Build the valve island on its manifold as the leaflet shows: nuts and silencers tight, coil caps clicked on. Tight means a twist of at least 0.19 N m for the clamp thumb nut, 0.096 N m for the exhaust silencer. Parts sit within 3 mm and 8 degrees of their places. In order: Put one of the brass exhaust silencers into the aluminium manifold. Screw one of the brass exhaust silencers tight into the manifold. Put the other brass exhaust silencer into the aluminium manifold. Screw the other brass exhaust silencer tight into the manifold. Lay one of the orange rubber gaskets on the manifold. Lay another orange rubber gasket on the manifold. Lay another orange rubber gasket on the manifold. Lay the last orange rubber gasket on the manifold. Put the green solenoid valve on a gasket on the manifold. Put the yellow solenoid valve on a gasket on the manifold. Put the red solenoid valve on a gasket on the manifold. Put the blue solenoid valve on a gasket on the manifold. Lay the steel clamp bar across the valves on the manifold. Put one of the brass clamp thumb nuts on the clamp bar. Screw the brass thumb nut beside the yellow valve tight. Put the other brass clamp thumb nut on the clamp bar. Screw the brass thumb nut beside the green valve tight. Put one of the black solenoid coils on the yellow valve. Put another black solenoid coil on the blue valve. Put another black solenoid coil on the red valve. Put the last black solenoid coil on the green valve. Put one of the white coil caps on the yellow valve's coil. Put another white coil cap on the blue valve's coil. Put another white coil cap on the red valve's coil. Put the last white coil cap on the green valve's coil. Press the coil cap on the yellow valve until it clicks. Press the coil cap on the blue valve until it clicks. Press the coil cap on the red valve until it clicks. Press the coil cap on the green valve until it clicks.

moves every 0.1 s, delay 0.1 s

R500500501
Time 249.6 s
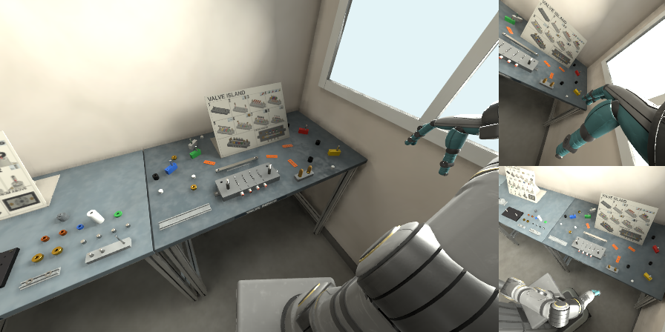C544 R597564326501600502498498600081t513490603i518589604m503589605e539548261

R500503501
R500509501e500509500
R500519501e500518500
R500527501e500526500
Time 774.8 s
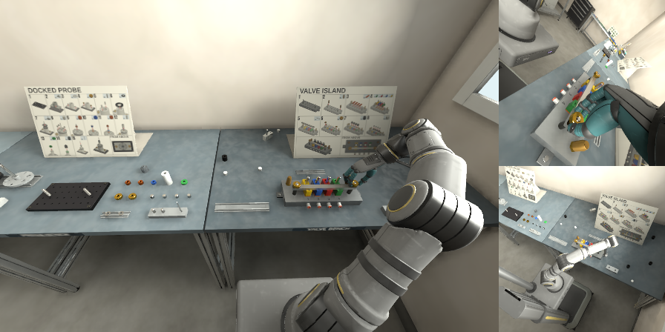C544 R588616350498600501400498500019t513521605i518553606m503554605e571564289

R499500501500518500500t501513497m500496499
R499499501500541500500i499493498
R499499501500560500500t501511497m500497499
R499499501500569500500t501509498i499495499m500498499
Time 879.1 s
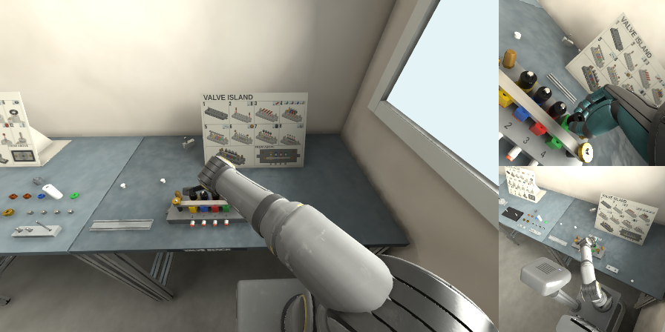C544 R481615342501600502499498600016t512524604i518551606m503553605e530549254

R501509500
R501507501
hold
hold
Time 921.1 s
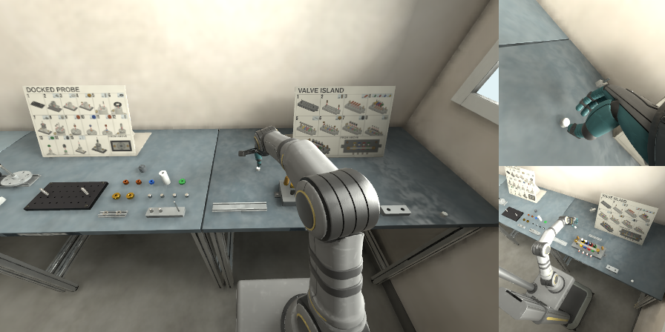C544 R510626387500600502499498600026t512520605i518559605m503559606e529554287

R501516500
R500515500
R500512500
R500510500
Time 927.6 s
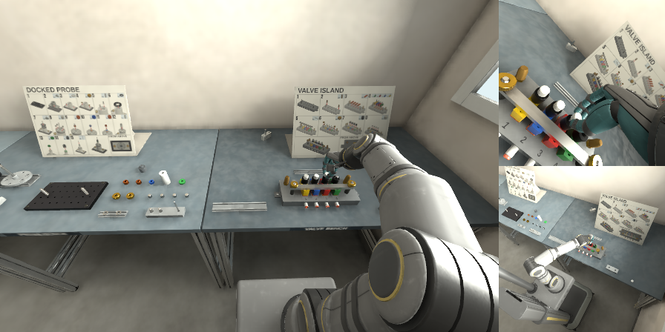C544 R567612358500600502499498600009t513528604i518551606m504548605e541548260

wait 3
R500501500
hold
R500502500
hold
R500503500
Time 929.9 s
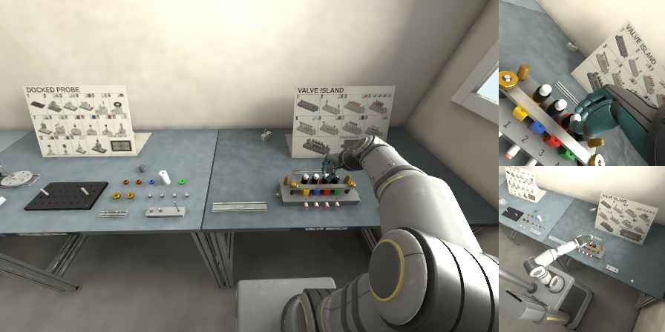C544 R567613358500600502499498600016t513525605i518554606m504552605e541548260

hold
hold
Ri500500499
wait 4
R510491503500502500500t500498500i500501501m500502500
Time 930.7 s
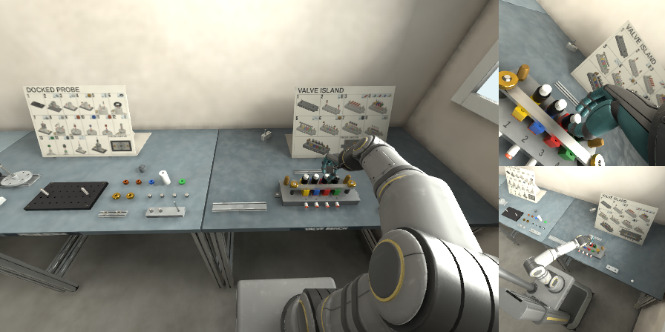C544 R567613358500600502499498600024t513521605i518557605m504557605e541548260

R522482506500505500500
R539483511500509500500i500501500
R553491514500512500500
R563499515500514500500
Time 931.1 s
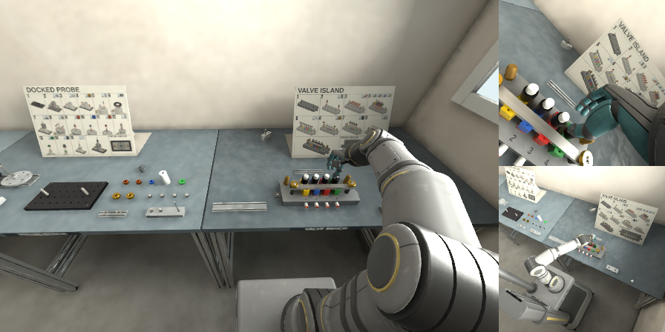C544 R573609359500600502504498600027t512520605i518558606m504559606e542548263

R567503513500514500500
R568503510500514500500
R568503509500513499500
R569504506500513499500e516515541
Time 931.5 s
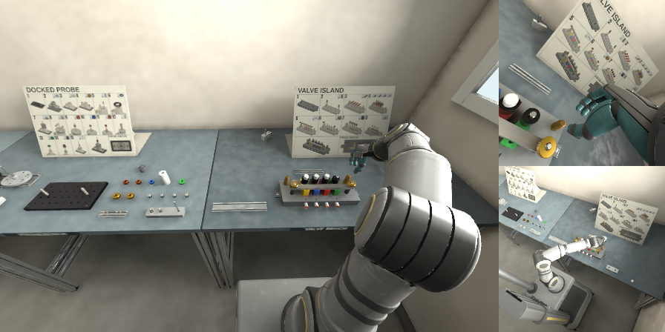C544 R594609363500600501519499598027t512520605i518559605m504559606e545550276

R569505503500513499500
R569507499501512499500
R569508494501511499500
R568510488501510499500
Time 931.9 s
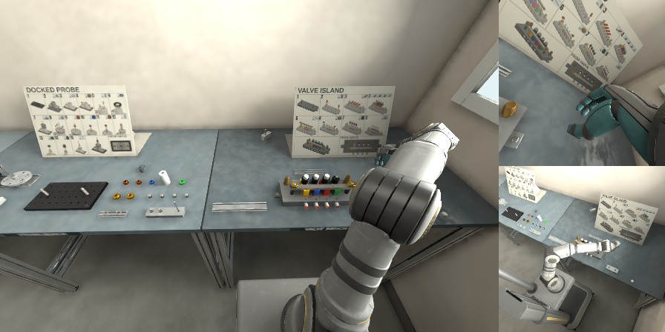C544 R618611364500600501534499594027t512520605i518559605m504559606e551555289

R566510482500509500500
R563512476500508500500
R560514469500507500500
R555515462501505499500
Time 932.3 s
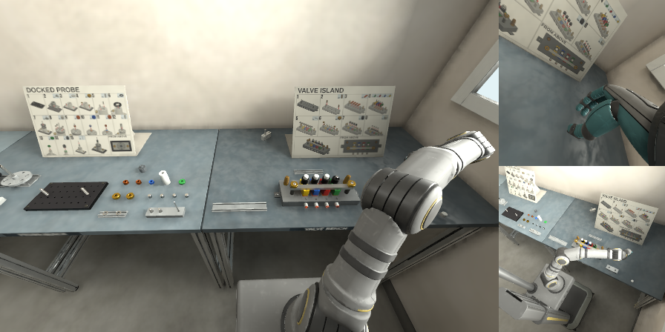C544 R640614359500600501544499590027t512520605i518559605m504559606e563563295

R549515456501504499500
R541516452
R534517452500502500500
R525514457
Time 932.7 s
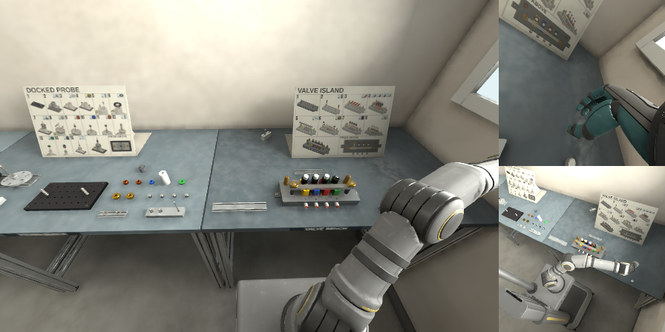C544 R657620345501600502548498588027t512520605i518559605m504559606e573568293

R517512466
R508507480
hold
R500500498
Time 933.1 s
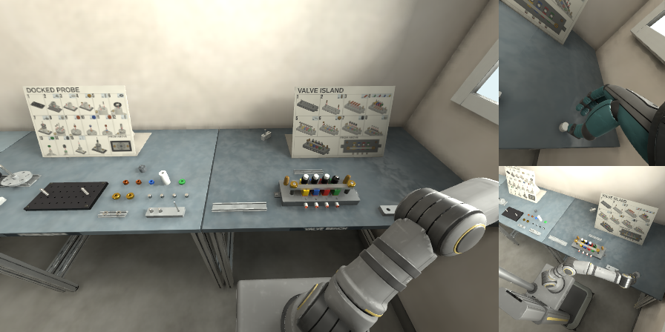C544 R664624332501600502549498587027t512520605i518559605m504559606e578569289

hold
hold
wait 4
R500509500
R500518500
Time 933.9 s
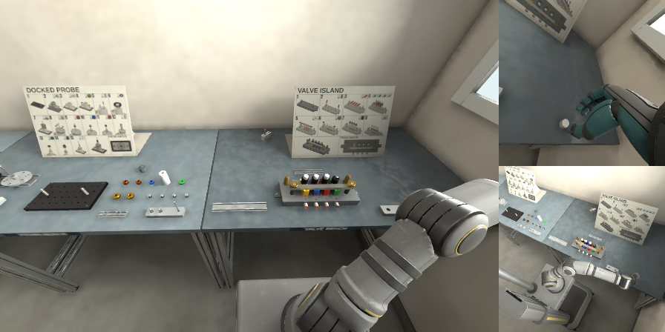C544 R664624332501600502549498587027t512520605i518559605m504559606e578569288

R501525500e502506505
R501525500
R501520500
R500513500
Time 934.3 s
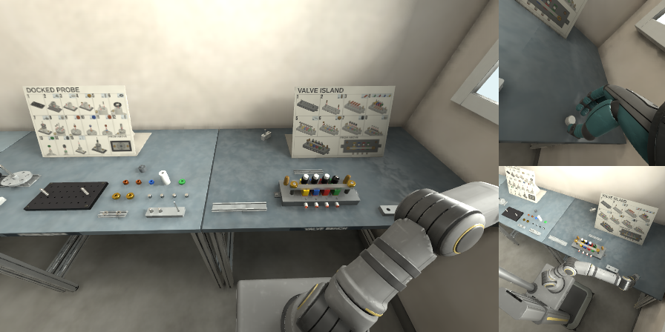C544 R664631332501600502549498587027t512520605i518559605m504559606e579571289

R500506500
hold
hold
Rt500503500i500498500m500497500
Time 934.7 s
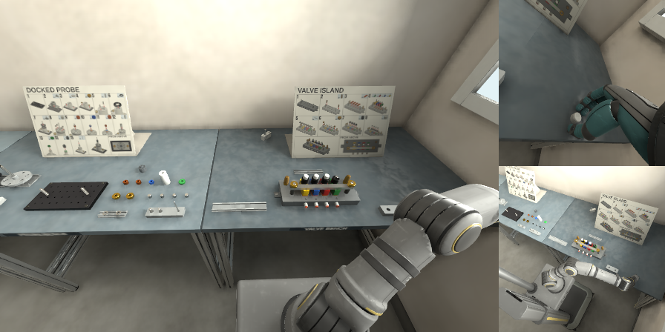C544 R665634331501600502549498587027t512520605i518559605m504559606e579571290

Rt500506500i500496500m500494500
Ri500496500
Rt500505500i500496500m500494500
Rt500504500i500496500m500494500
Rt500504500i500496500m500494500
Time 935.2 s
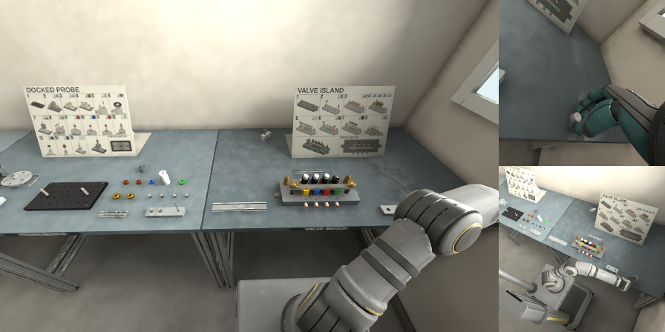C544 R665634331501600502549498587017t513525605i518555605m504553606e579571290

Rt500504500i500495500m500494500
Rt500500499i500497500m500494500
Rt500503499i500499499m500499499
Rt501508497i499497498m500499498
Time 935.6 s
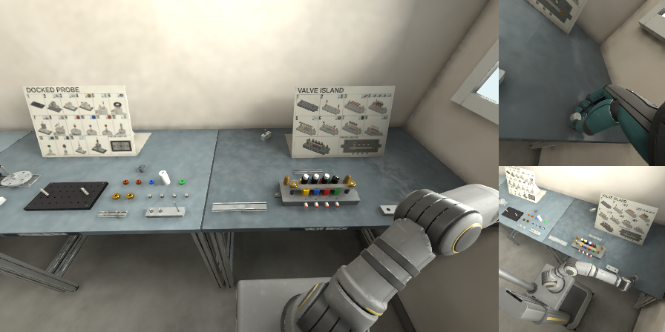C544 R665634331501600502549498587010t513527605i518551606m503547606e579571290

Rt501510498
Rt501508498
Ri500496499m500498499
Rt500506498m500497499
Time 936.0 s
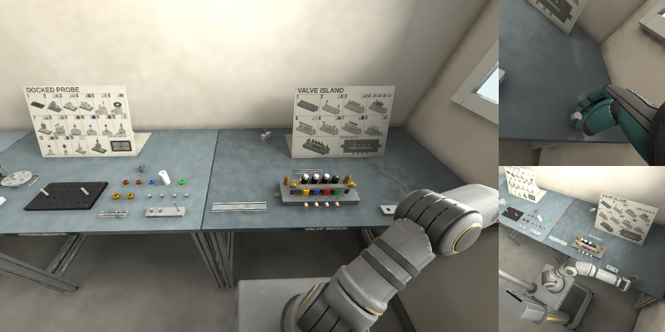C544 R665634331501600502549498587009t513529604i517552605m503548605e579571290

hold
hold
R499496501
R497491502
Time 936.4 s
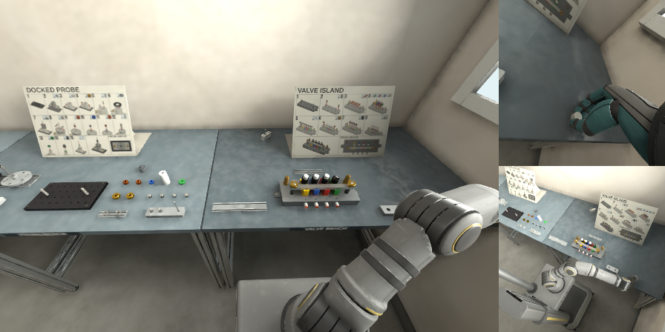C544 R665634331501600502549498587009t513529604i518552605m503548605e579571290

R492486503500499500500
R485483505500497500500
R473478507500495500500
R462474510500494500500
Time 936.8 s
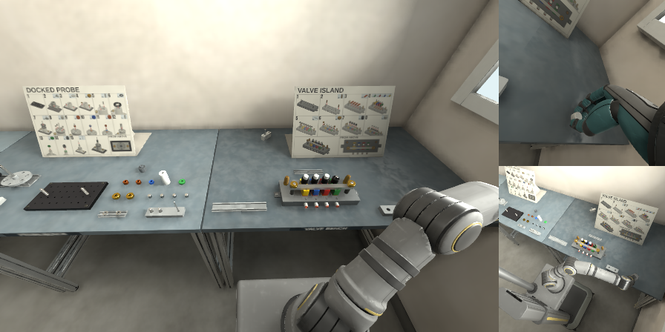C544 R663631332501600502548498588009t513529604i518552605m503548605e577569290

R451469513500492500500
R445468515499491500500
R441473516499490500500
R438480517500489500500
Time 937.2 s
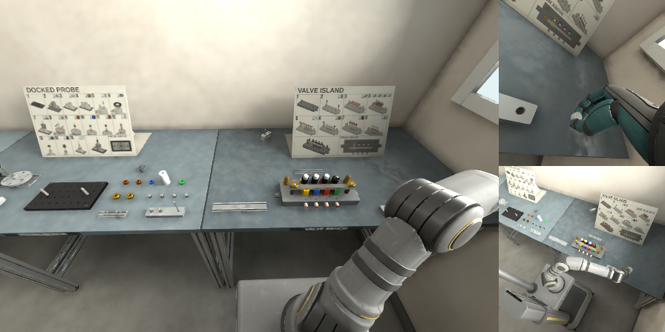C544 R648621336501600502541498591009t513529604i518552605m503548605e566560287

R436485518500489501500
R435487520500489501500
R436487520499489501500
R436488520499488501500
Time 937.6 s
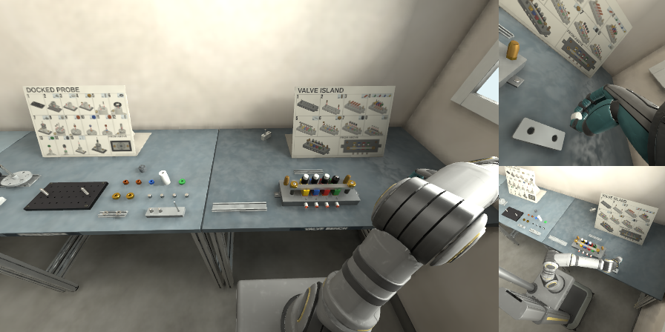C544 R627615342501600502529498596009t513529604i518552605m503548605e554553280

R437488520500488501500
R437488520500489501500
R437488519500489500500
R437490518500489500500
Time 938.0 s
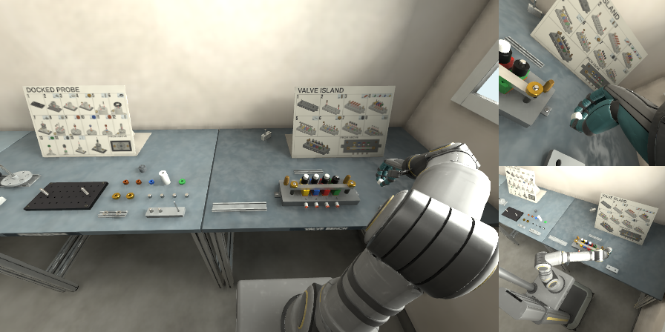C544 R606611349501600502516498599009t513529604i518552605m503548605e546549271

R439493517500489500500
R445496515500490501500t499505499
R455497513500492501500
R467498510499494501500
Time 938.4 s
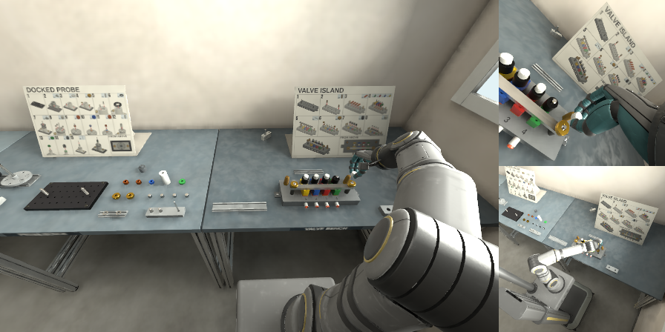C544 R585608355501600502504498600009t513529604i518551605m503548605e542548265

R480498506
hold
hold
hold
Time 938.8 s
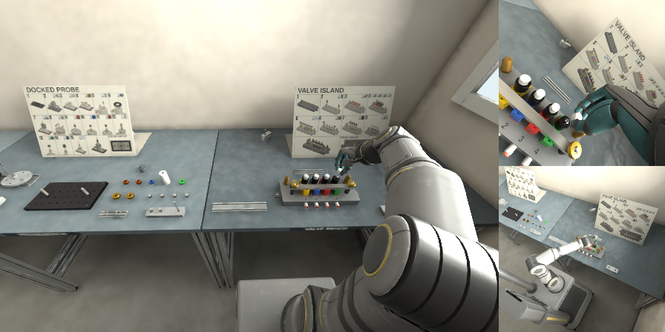C544 R577608357500600501499499600009t512528604i518551605m503548605e541548263

hold
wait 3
R500503501t501506498
R500506501
R500508501
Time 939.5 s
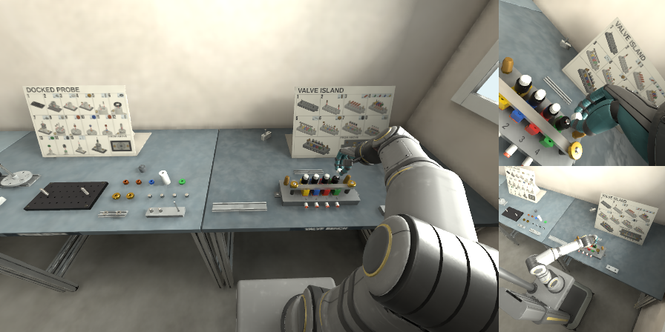C544 R576608357500600501499499600009t512528604i518551605m503548605e541548264

R500508500
R500508500
R500507500
R500506500
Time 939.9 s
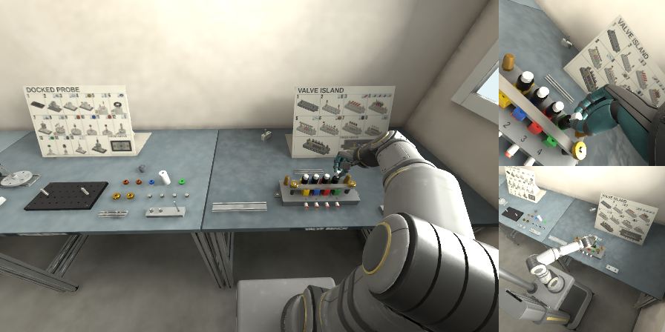C544 R576611357500600501499499600009t512528604i518551605m503548605e542548264

R500505500
hold
hold
hold
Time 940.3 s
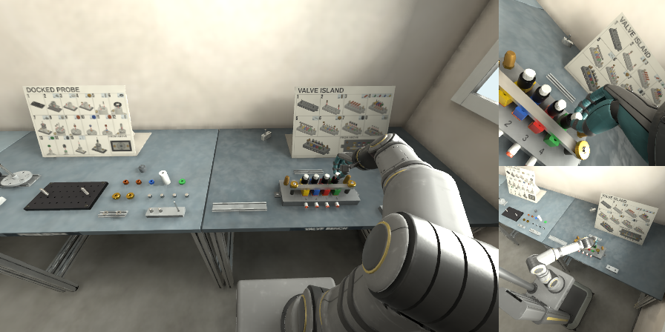C544 R576613357500600501499499600009t512528604i518551605m503548605e542548264

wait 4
R501501501
R501502502
hold
R501502501
R500503500
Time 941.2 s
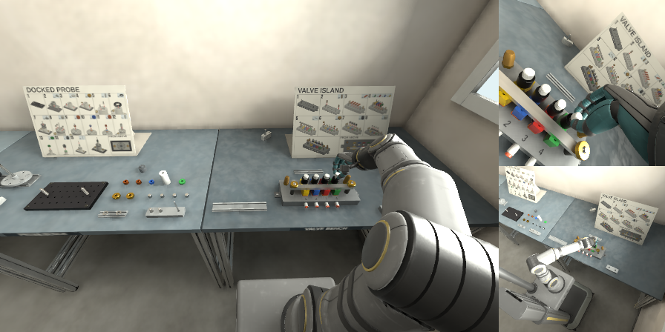C544 R576613358500600501499499600009t512528604i518551605m503548605e542548265

hold
hold
R500501501
hold
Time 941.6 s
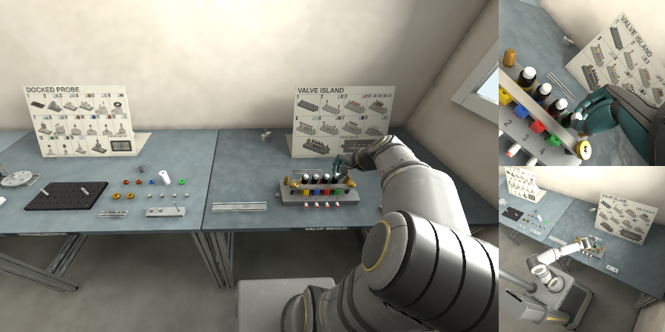C544 R576614357500600501499499600009t512528604i518551605m503548605e542548265

hold
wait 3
Rt500503500i500498500m500499500
Rt500501500i500499500m500499500
Rt500499500i500501500m500501500
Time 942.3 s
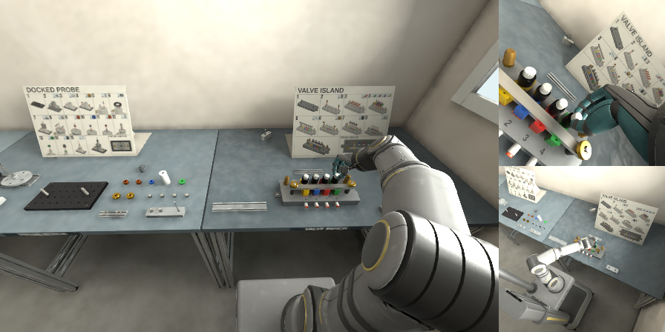C544 R576614357500600501499499600009t512528604i518551605m503548605e542548265

Rt500499500i500502500m500502500
Rt500498500i500503500m500503500
Rt500497500i500503500m500504500
Rt501495500i500504500m500508500
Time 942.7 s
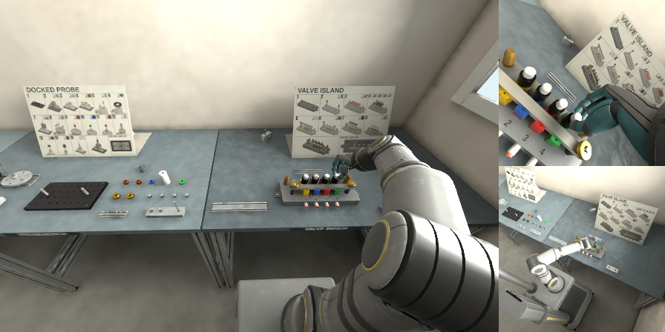C544 R576614357500600501499499600013t512526605i518553605m503549605e542548265

Rt501496500
hold
hold
hold
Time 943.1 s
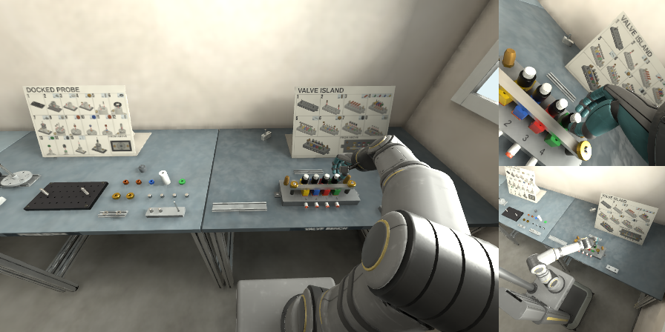C544 R576614357500600501499499600023t513522605i518557605m503557605e542548265

hold
R498491500
R493483500
R479477500
R464478499
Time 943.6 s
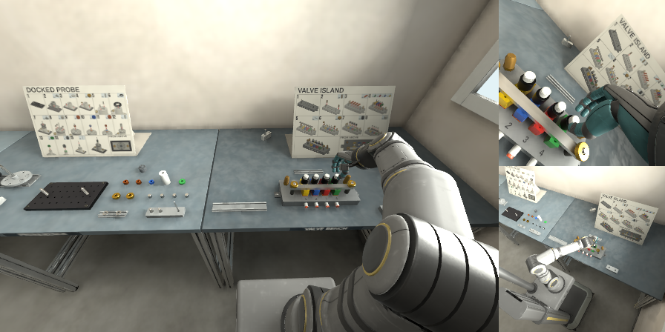C544 R575611357500600501499499600023t513522605i518557605m503557605e541548264

R450483499
R445488499
R448495500500500500500
R457500501
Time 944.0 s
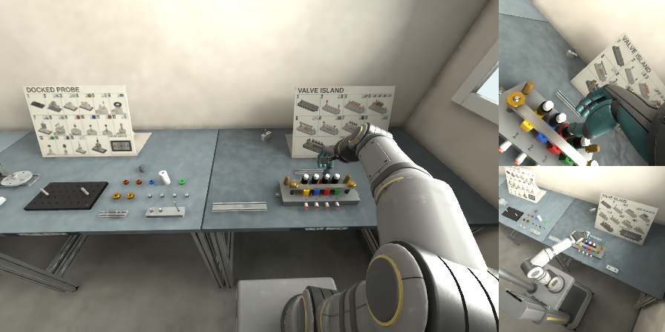C544 R559605357500600501499499600023t513522605i518557605m503557605e539548257

R473502501
R486502501
R496501501
hold
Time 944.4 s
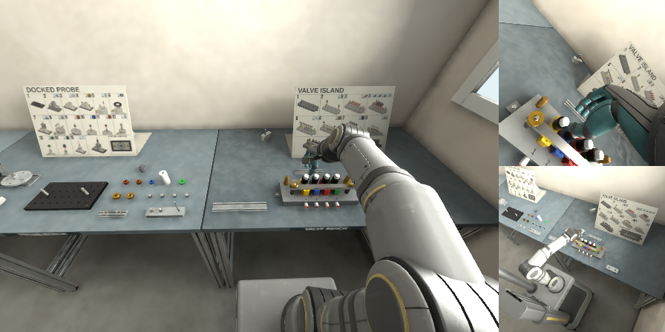C544 R550605357500600502499498600023t513522605i518557605m503557605e538548254

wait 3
Rt504502500i500504501
Rt523511498i501520500m500510502
Rt539528488i502540493m500535502
Rt540543474i504553481m500559490
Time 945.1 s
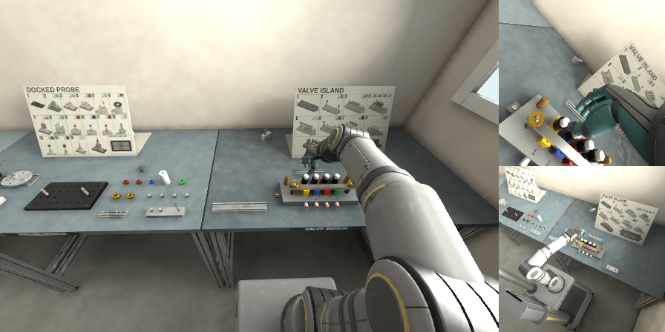C544 R550606357500600502499498600025t519524605i518562606m503559606e538548254

Rt520551463i503542479m501557481
Rt499543466i502527481m501536481
Rt492526478i501511490
Rt496509491i499501499m500503497
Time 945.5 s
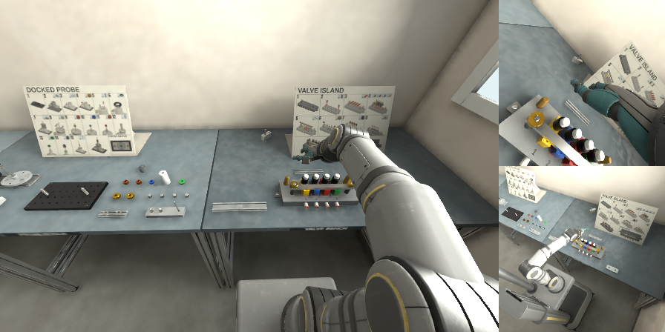C544 R550606357500600502499498600031t558574571i522615587m503621593e538548254

Rt498496504i495481516m499482511
Rt493482511i491453525m499442514
Rt483471511i494431519m501418487
Rt473463502i497439508m502432465
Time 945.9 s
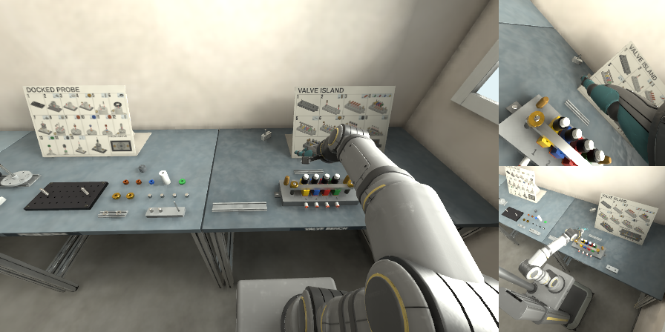C544 R550606357500600502499498600012t550579569i517602598m503604602e538548254

Rt475469495m502466462
Rt483479494
Rt491489497i500494498m501498493
Rt494496498m500499495
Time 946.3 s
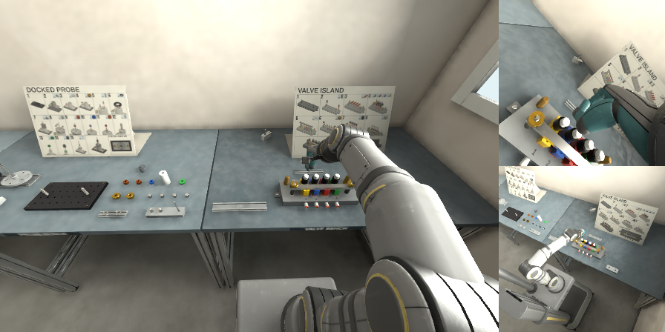C544 R550606357500600502499498600000t524542571i514542605m505537567e538548254

R501503501t497499498i500499500
R501509501t498500498
R501514501m500500499
R501515500
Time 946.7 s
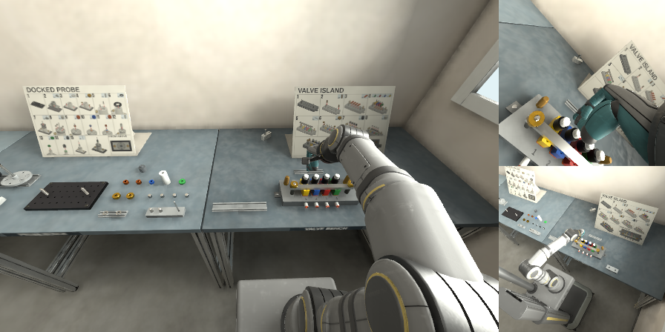C544 R550607358500600502499498600000t518537569i514540605m505536563e538548255

R501513500
R501511500
R500510501
R500510501
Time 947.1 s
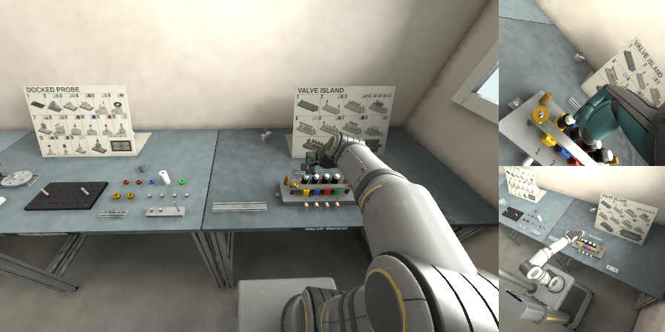C544 R550611357500600502499498600000t518537568i514540605m505536562e538548255

R500510500
hold
R501505500
R501501500
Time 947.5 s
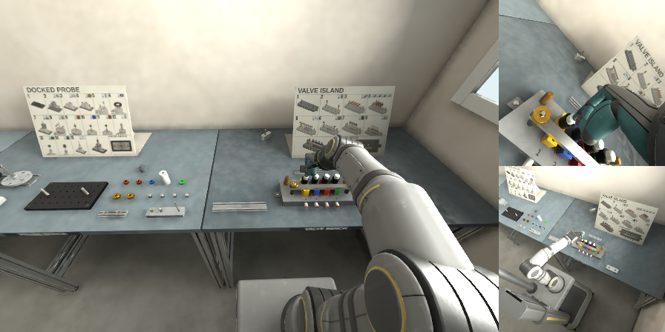C544 R550612358500600502499498600000t518537568i515539604m505536562e538548256

R501496500
R501492500
R510489501i500502501
R526491501i500501500
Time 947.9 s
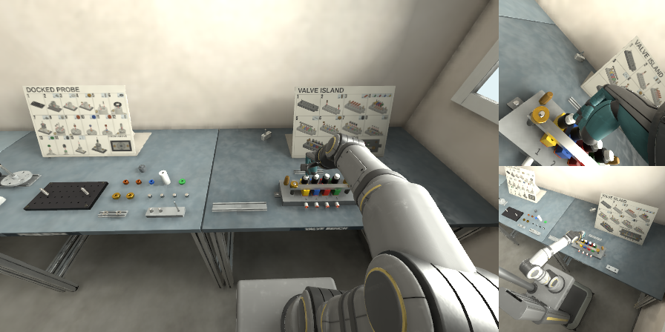C544 R550611357500600502499498600000t518537568i514540605m505536562e538548255

R533495501
R525501501
R511505501i500499500
R503508501
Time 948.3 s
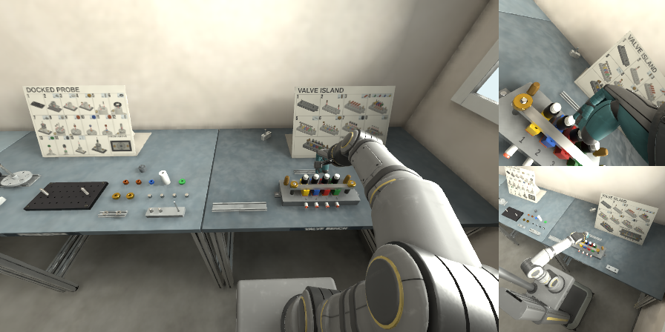C544 R559610358500600502499498600000t518537568i515541605m505536562e539548257

R500510501i500499500
R500511501
R500510500
Ri500501500
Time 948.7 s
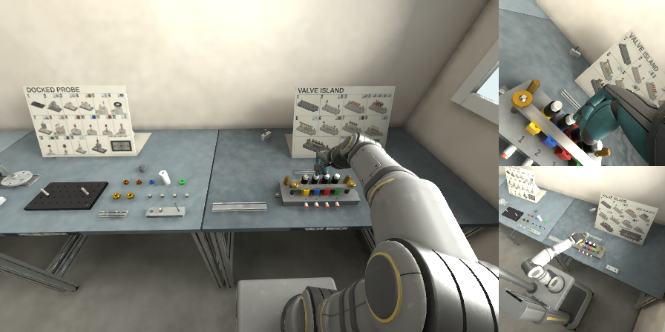C544 R559612358500600502499498600000t518537568i515539604m505536562e539548258

R500505500
R500501500
R500497500
R500492500
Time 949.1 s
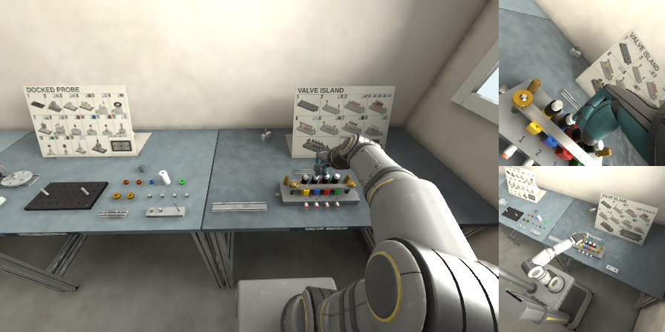C544 R559612358500600502499498600000t518537568i515538604m505536562e539548258

R510490500
R526492501i500502501
R533497502
R525503502
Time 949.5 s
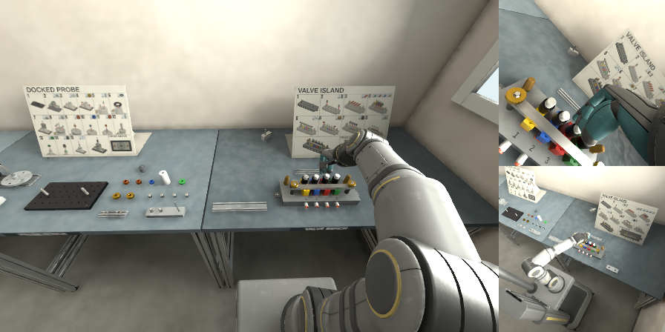C544 R564610358500600502499498600000t518537568i515539604m505536562e540548258

R512506501
R504508500
R501509500
R501510500
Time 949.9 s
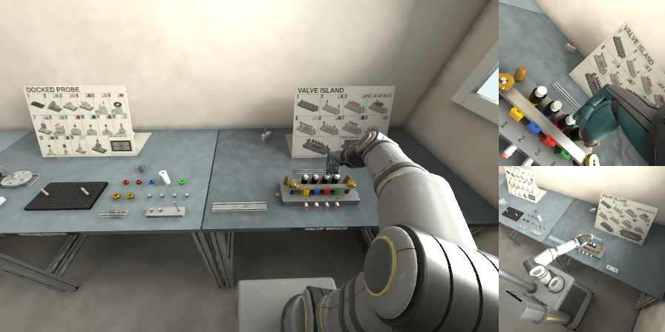C544 R568611358500600502499498600000t518537568i515540604m505536562e540548261

R500510500
R501509500i499501500
R500505500i499503501
R500502499i499502501
